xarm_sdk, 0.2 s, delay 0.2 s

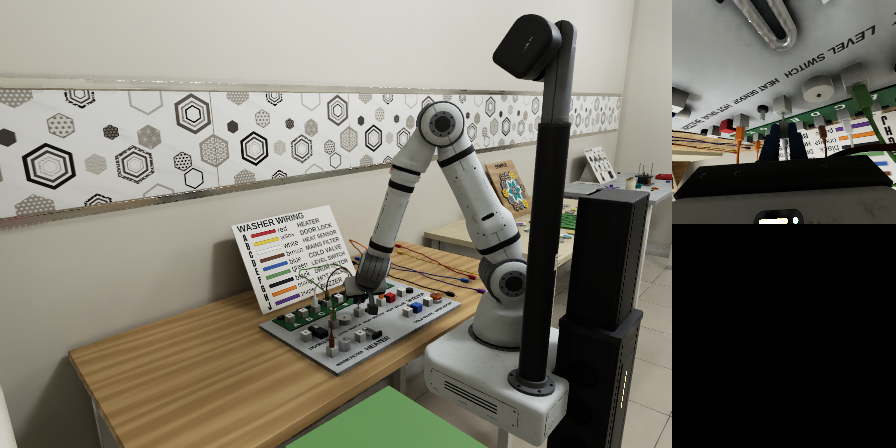R 434 135 890, 61 -36 -71, 50 86 0, 12. Base. Camera -384 958 1415, 72 -65 -25, -68 -73 -3
arm.set_servo_cartesian([434.5, 134.7, 890.2, -179.9, 44.8, 149.9])
arm.set_gripper_position(91)
base.move(0.0, 0.0, 0.0)

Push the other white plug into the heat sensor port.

arm.set_servo_cartesian([434.0, 135.0, 880.4, -179.9, 44.8, 149.9])
arm.set_gripper_position(0)
